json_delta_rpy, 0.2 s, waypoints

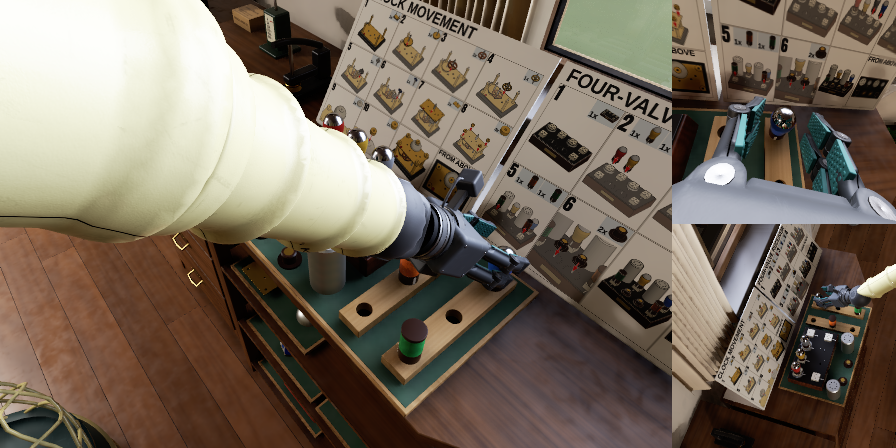R 943 -378 114, 76 -12 -64, -15 -99 0, 58. Camera 553 -599 596, 37 58 -73, 84 -54 -1

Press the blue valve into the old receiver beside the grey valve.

{"arm": {"position": {"x": 11.9, "y": -1.7, "z": -16.9}, "rotation": {"roll": 0.0, "pitch": -0.2, "yaw": 0.1}}}
